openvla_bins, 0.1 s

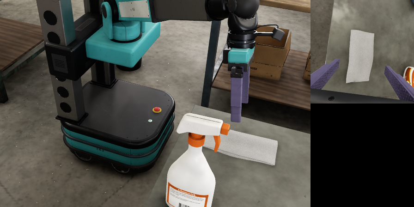R 226 10 946, 6 93 36, -36 36 -86, 123. Camera 1477, 2 -79 -62

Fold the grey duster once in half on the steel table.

128 116 131 122 125 134 255
